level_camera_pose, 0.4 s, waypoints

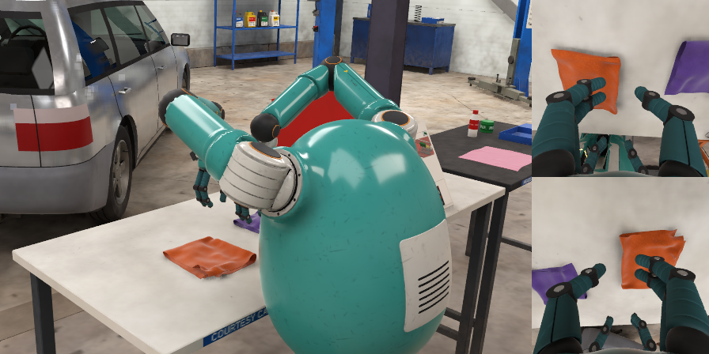R -8 585 1510, -8 100 5, -68 -2 -74, 41, tips 0 -29 145, 12 28 147, -12 28 147. L -117 587 1615, 7 99 -8, 68 1 73, 40, tips 0 29 145, 12 -28 147, -12 -28 146. Base. Camera 717, 1 30 95, 100 -4 0
R498646627492600505432498426041t500500500i500500500m500500500 L471647654507599492568501573040t500500500i500500500m500500500 B500500500

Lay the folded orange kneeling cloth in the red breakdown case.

R490673629492600505432498426040m500499500 L471673646507599492568502573040t500501500
